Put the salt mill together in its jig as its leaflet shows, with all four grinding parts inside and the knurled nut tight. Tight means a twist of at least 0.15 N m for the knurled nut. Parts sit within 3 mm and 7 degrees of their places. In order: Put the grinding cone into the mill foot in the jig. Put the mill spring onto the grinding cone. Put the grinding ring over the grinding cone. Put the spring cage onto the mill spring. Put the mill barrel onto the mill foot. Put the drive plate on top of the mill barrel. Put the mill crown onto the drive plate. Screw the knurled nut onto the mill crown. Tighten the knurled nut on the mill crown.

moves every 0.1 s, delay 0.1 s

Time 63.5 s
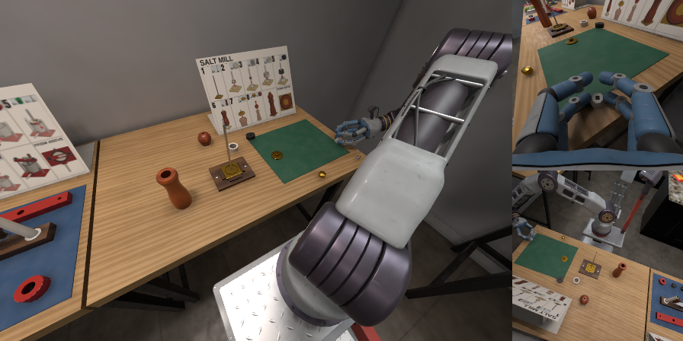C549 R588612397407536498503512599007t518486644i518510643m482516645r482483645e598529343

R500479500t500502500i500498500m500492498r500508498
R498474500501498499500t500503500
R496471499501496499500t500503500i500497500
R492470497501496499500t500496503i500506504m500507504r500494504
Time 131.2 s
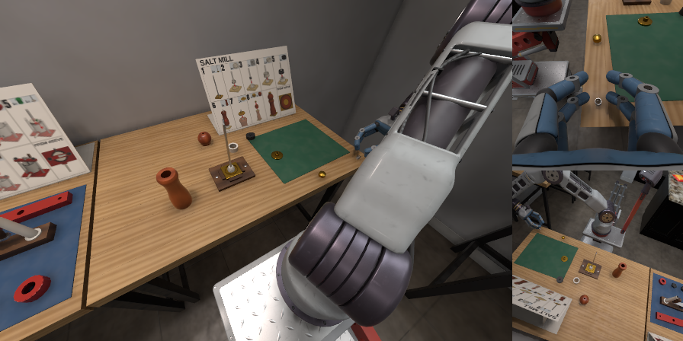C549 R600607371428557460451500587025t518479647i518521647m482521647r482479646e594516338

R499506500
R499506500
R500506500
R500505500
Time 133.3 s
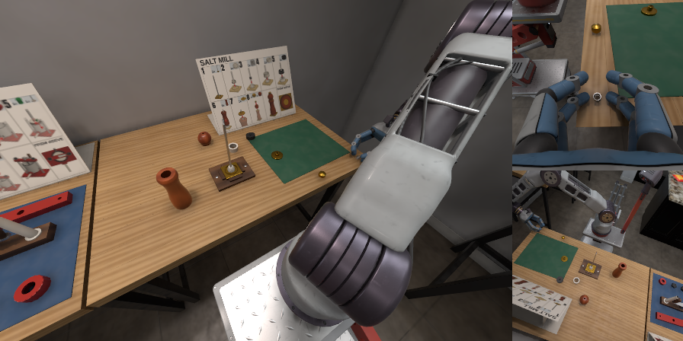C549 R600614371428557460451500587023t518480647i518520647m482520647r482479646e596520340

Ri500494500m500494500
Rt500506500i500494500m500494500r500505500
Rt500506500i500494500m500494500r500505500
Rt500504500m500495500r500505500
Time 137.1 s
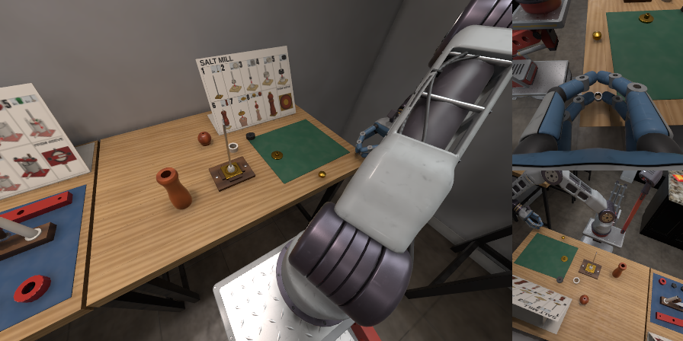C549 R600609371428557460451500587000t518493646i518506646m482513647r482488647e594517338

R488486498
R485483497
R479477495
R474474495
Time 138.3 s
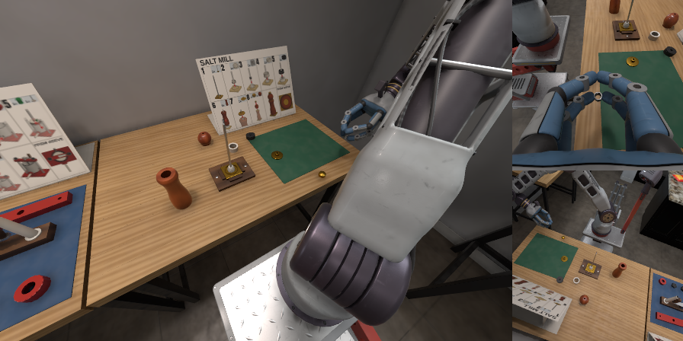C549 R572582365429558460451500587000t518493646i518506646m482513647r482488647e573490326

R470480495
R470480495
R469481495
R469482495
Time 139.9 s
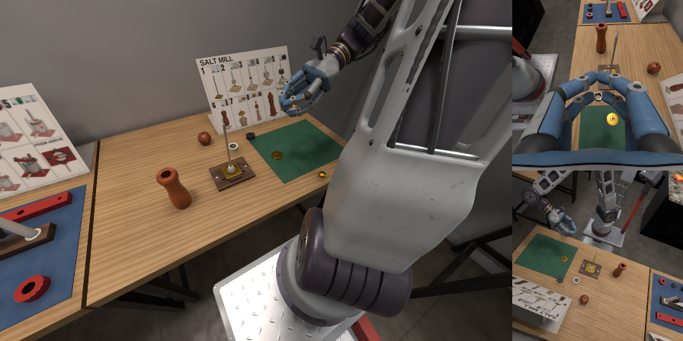C549 R518558360429558460451500587000t518493646i518506646m482513647r482488647e543472306

R462490499
R463490498
R463491497
R464493496
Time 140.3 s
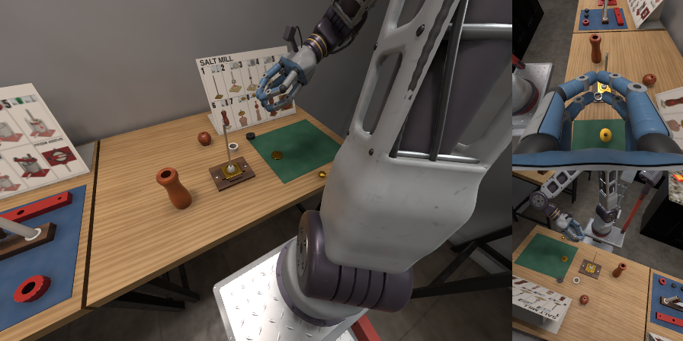C549 R503553359429558460451500587000t518493646i518506646m482513647r482488647e538471302

R465495494
R466496492
R468498489
R470499488
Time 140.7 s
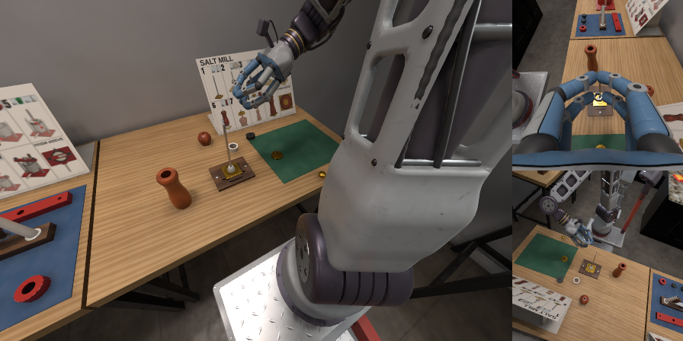C549 R490552356429558460451500587000t518493646i518506646m482513647r482488647e535470299

R475504488
R480508489
R485509492
R489508494
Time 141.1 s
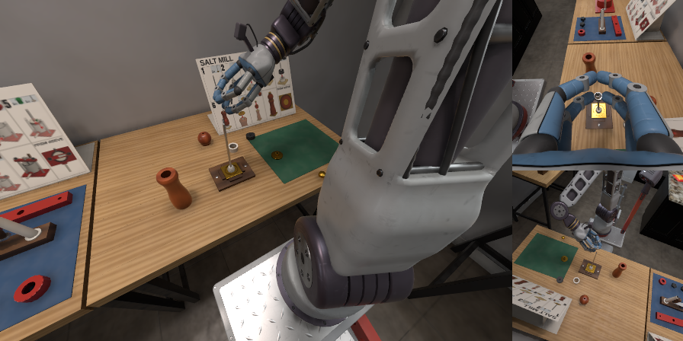C549 R480553352429557460451500587000t518493646i518506646m482513647r482488647e532469296

R494505497
hold
hold
hold
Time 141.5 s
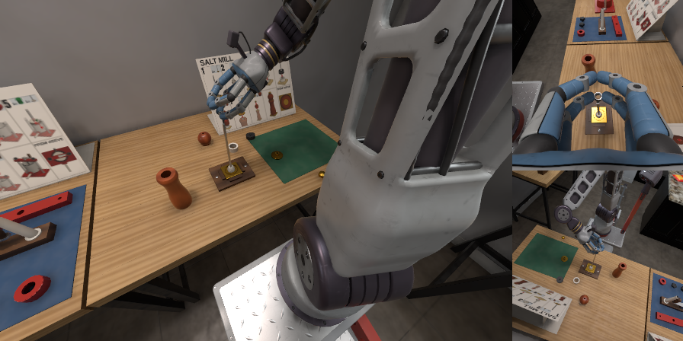C549 R477555350428557460451500587000t518493646i518506646m482513647r482488647e532469296

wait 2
R501501500
R501502500
R501503500
R501504500
R501504500
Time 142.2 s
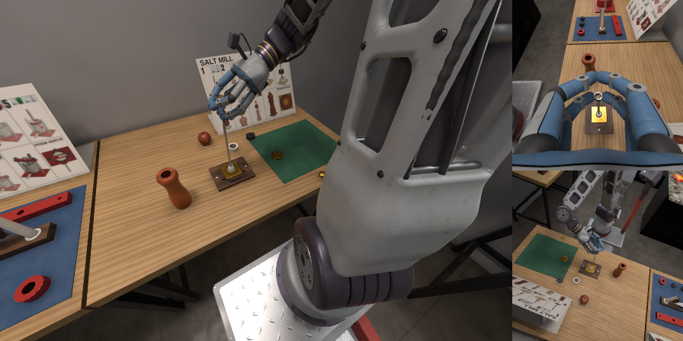C549 R477556350428557460451500587000t518493646i518506646m482513647r482488647e532469296

R500504500
R500504500
R500504500
R500504500
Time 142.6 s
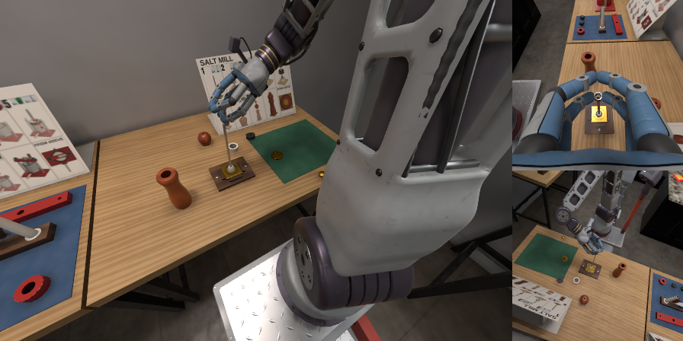C549 R477558350428557460451500587000t518493646i518506646m482513647r482488647e532469297

R500504500
R500504500
R500503500
R500503500
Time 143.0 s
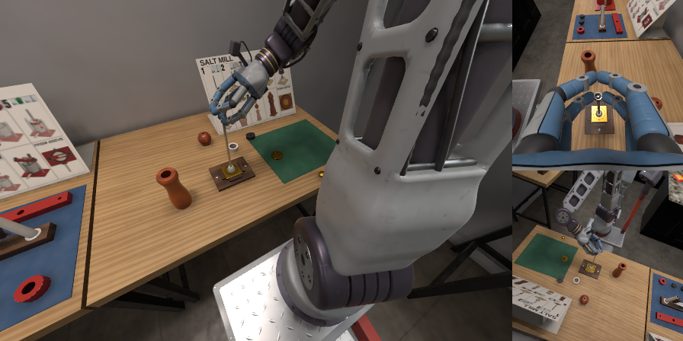C549 R477559350428557460451500587000t518493646i518506646m482513647r482488647e531469298

R500503500
hold
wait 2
R500501500
R500503500
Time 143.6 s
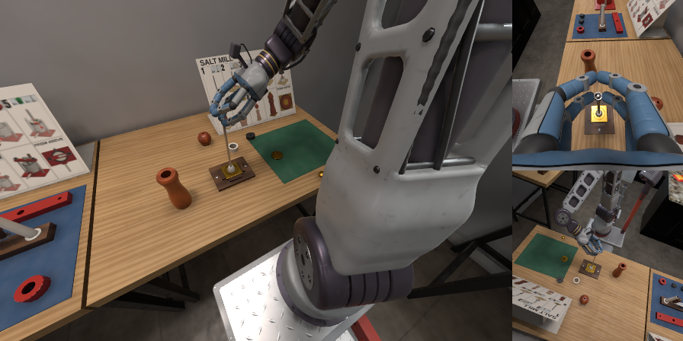C549 R477560350428557460451500587000t518493646i518506646m482513647r482488647e531470298

R500505500
R500506500
R500506500
R500505500
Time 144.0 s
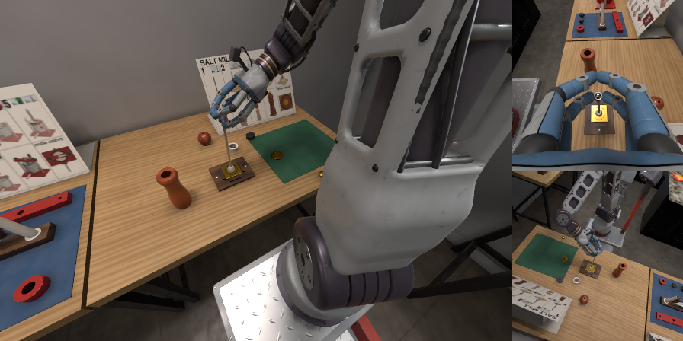C549 R477562350428557460451500587000t518493646i518506646m482513647r482488647e531470300

R500505500
R500506500
R500506500
R500506500
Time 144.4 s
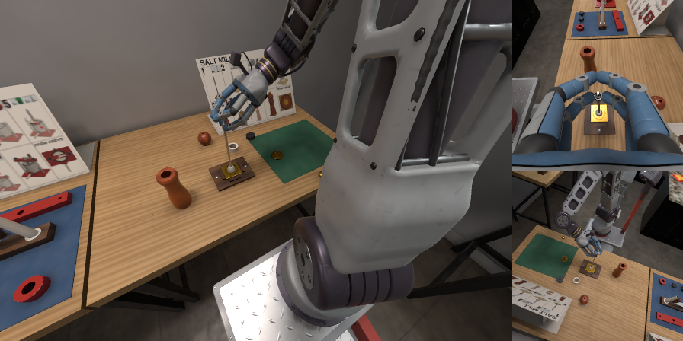C549 R477564350428557460451500587000t518493646i518506646m482513647r482488647e531470301

R500506500
R500506500
R500506500
R500506500
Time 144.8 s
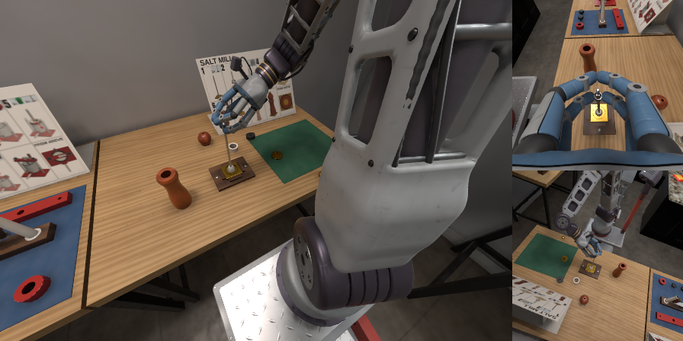C549 R477567350428557460451500587000t518493646i518506646m482513647r482488647e531471303

R500507500
R500506500
R500506500
R500506500
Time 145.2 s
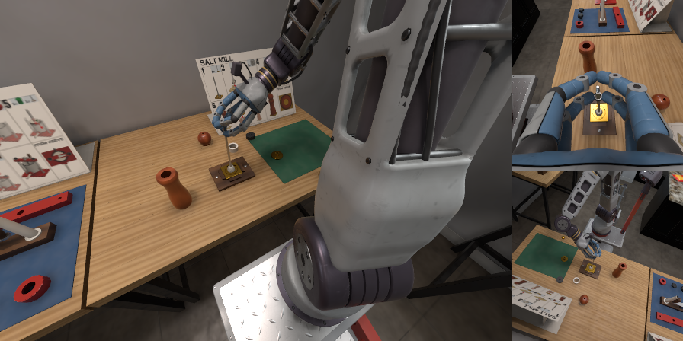C549 R477569350428557460451500587000t518493646i518506646m482513647r482488647e531471304

R500507500
R500506500
R500506500
R500506500
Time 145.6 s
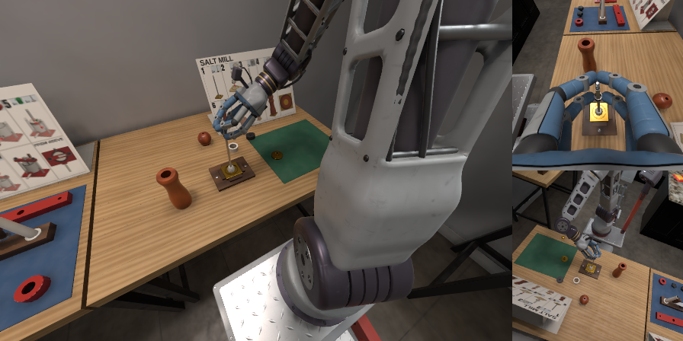C549 R477572350428557460451500587000t518493646i518506646m482513647r482488647e530472306

R500506500
R500506500
R500506500
R500507500
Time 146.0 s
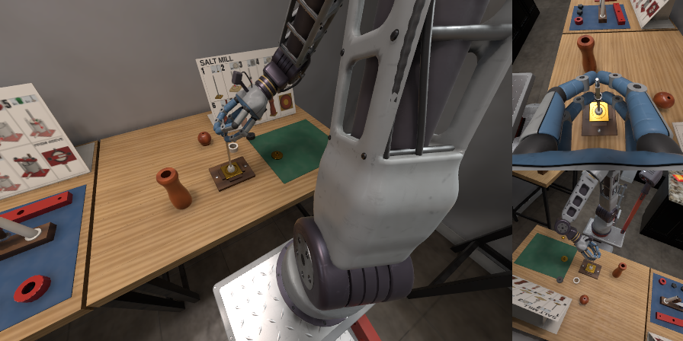C549 R477574350428557460451500587000t518493646i518506646m482513647r482488647e530473308

R500506500
R500506500
R500506499
R500506500
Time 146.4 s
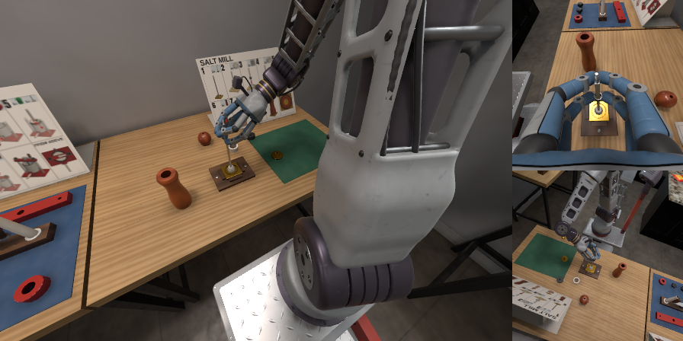C549 R477577350428557460451500587000t518493646i518506646m482513647r482488647e530473309

R500506500
R500506500
R500507500
R500507500
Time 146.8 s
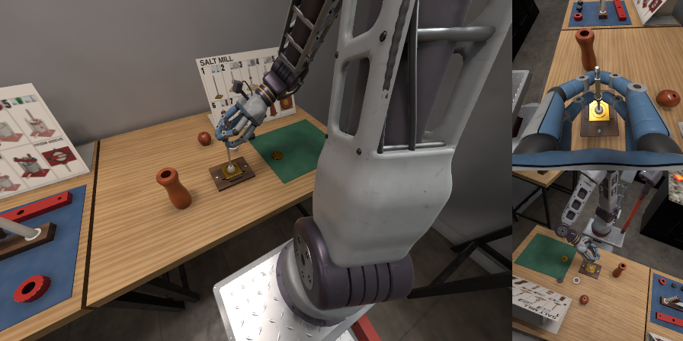C549 R477579350428557460451500587000t518493646i518506646m482513647r482488647e530474311

R500506500
R500506500
R500506501
R500506500
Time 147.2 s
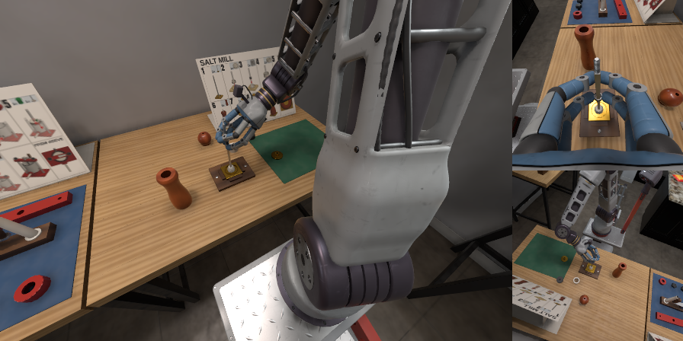C549 R477582350428557460451500587000t518493646i518506646m482513647r482488647e530475313

R500506500
R500506500
R500507500
R500506500
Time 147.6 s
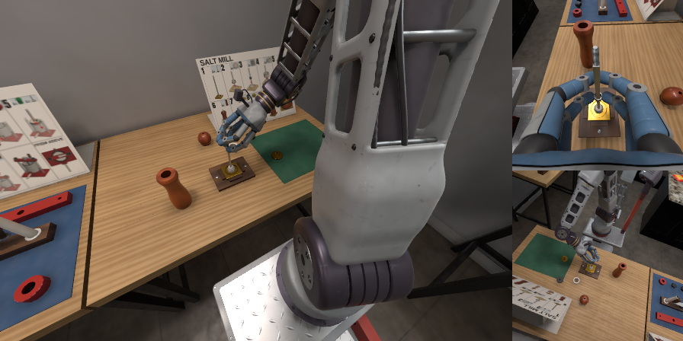C549 R477584350428557460451500587000t518493646i518506646m482513647r482488647e529476315

R500506500
R500506500
R500507500
R501507500
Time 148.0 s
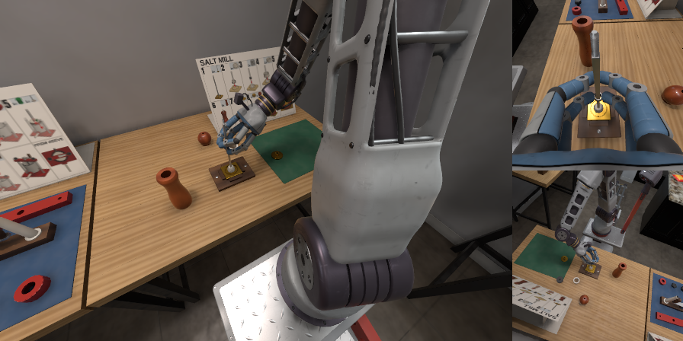C549 R477587350428557460451500587000t518493646i518506646m482513647r482488647e529477317

R501506500
R500506500
R500506500
R500506500
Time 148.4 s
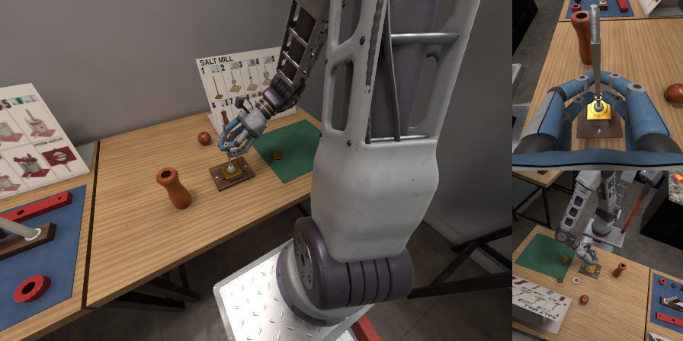C549 R477589350428557460451500587000t518493646i518506646m482513647r482488647e529478319

R500506500
R500506500
R500506500
R500506500
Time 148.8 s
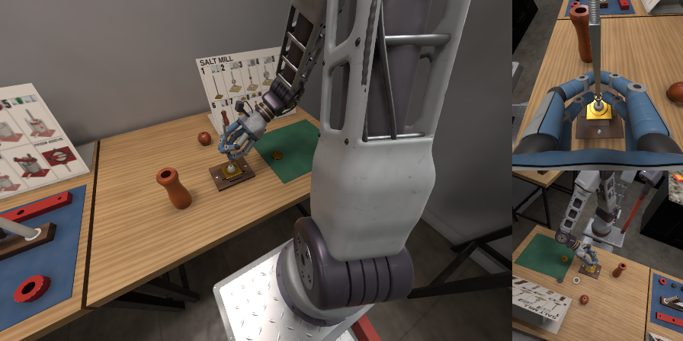C549 R477592350428557460451500587000t518493646i518506646m482513647r482488647e529479321

R500506500
R500506500
R500507500
R500507500
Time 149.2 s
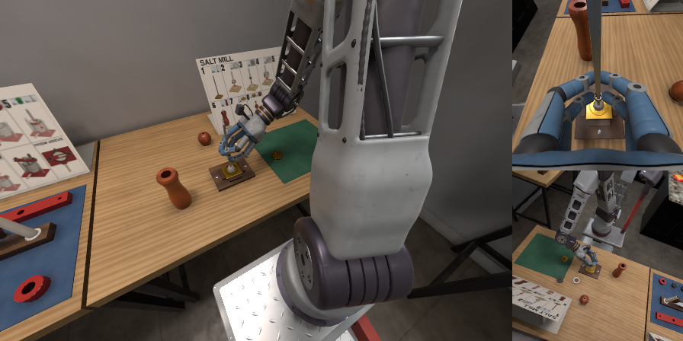C549 R477594350428557460451500587000t518493646i518506646m482513647r482488647e528480323

R500506500
R500506500
R500506500
R500507500
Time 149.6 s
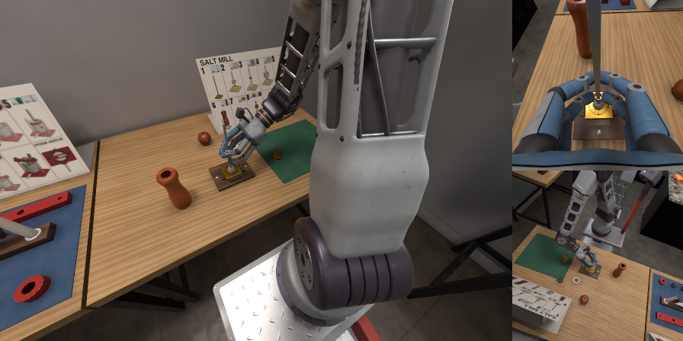C549 R477597350428557460451500587000t518493646i518506646m482513647r482488647e528481325

R500506500
R500506500
R500505500
R500505500
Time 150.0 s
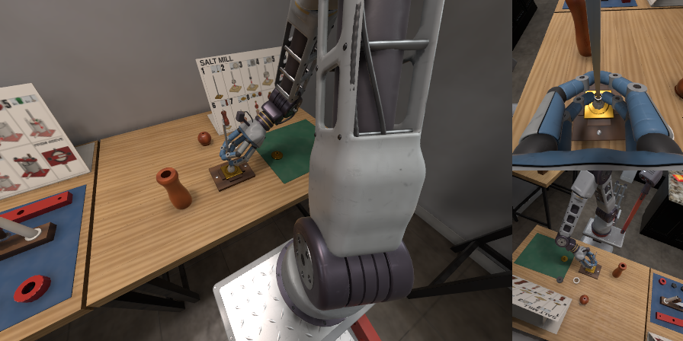C549 R477599350428557460451500587000t518493646i518506646m482513647r482488647e528482327

R500504500
R500504500
R500503500
R500503500
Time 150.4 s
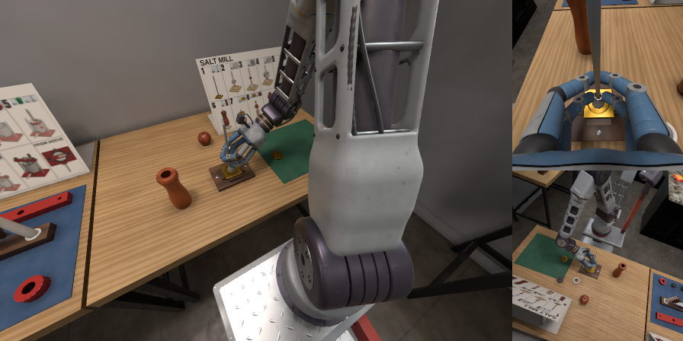C549 R477601350428557460451500587000t518493646i518506646m482513647r482488647e528483328

R500503500
R500503500
R500503500
R500503500
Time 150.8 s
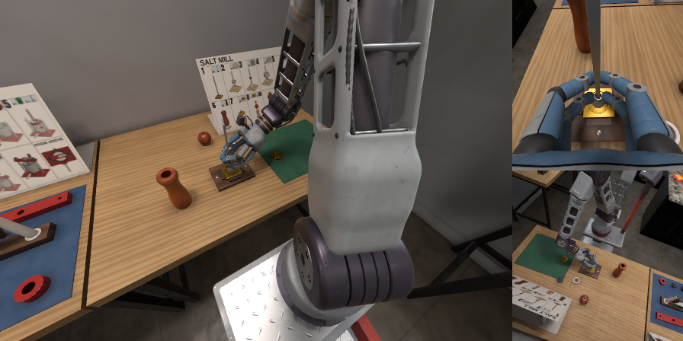C549 R477602350428557460451500587000t518493646i518506646m482513647r482488647e528484329

R500503500
R500503500
R500503500
R500503500
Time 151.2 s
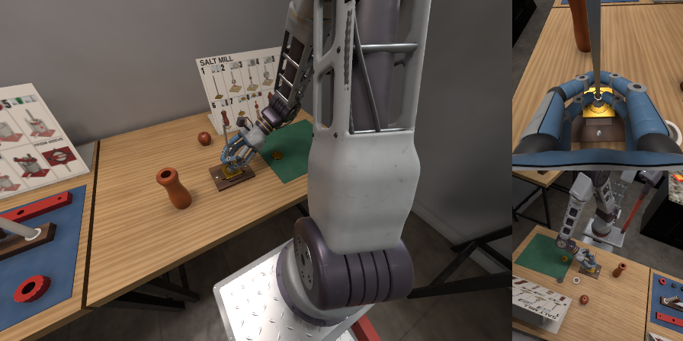C549 R477603350428557460451500587000t518493646i518506646m482513647r482488647e528485330

R500503500
R500504500
R500499500
hold
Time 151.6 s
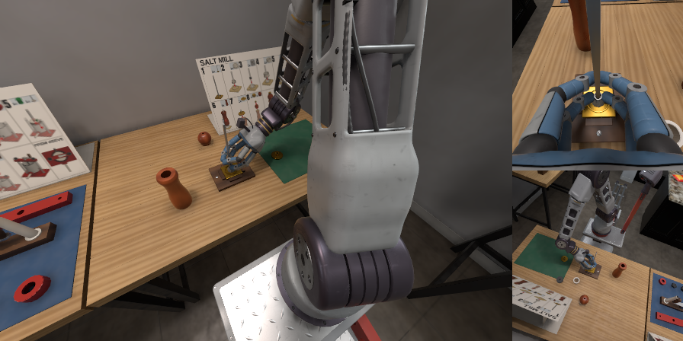C549 R477605350428557460451500587000t518493646i518506646m482513647r482488647e527485331

hold
R500501500
hold
hold
hold
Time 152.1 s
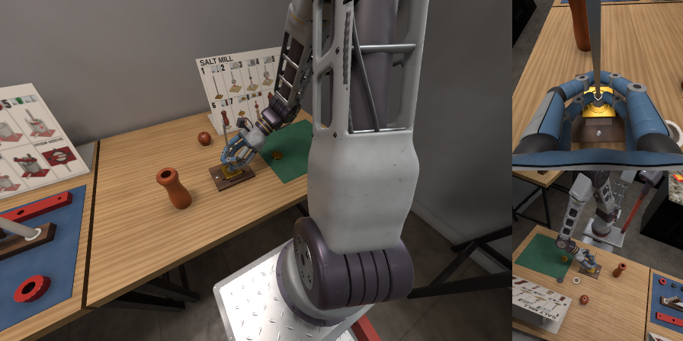C549 R477604350428557460451500587000t518493646i518506646m482513647r482488647e528485330

Rt500500499i500498498m500494497r500506497
Rt500493500i500507500m500501499r500498499
Rt500485501i500516501m500509500r500490500
Rt500484501i500517501m500511500r500488500
hold
Ri500506500
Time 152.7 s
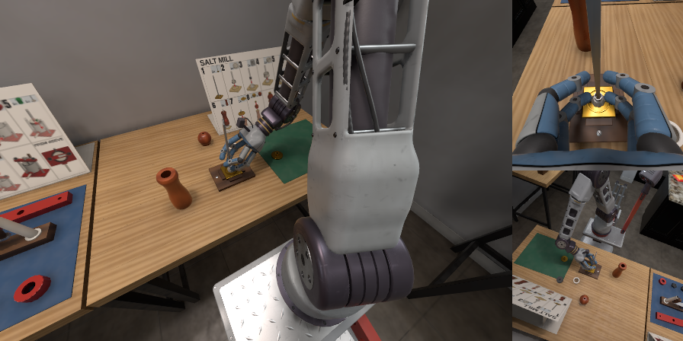C549 R477604350428557460451500587027t518478647i518521646m482522647r482478647e528485330

hold
hold
hold
R503499501i500501500m500501500r500499500
R506497503t500499500i500502500
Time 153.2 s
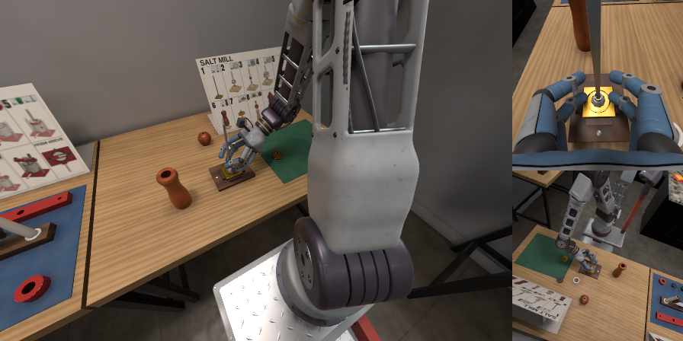C549 R477604350428557460451500587033t518475647i518524646m482525647r482475647e528485330

R509496505t500498500i500502500m500502500r500498500
R511496506m500501500r500499500
R516495510t500497500i500503500m500504500r500496500
R520495513t500499500i500501500m500501500r500499500
